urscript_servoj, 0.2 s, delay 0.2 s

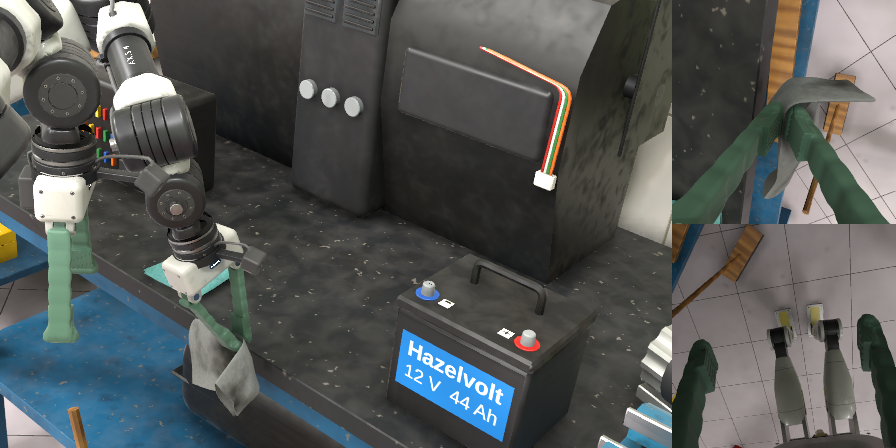R joints 164 -1 -89 98 -84 39 -168, 431 36 1098, 0 0 -100, 0 -100 0, 124. L joints 151 26 -114 113 -73 -3 -53, 616 213 926, 34 9 -94, -68 -67 -31, 2. Torso joints 325. Camera 598 -845 1669, 12 88 -46, 99 -8 9
servoj([2.8633, -0.0186, -1.5477, 1.7168, -1.4591, 0.6736, -2.9258]) # right
rq_move(0) # right
servoj([2.6366, 0.4572, -1.9932, 1.9657, -1.2793, -0.0567, -0.9242]) # left
rq_move(251) # left
set_torso([0.325])

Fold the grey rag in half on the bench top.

rq_move(247) # left
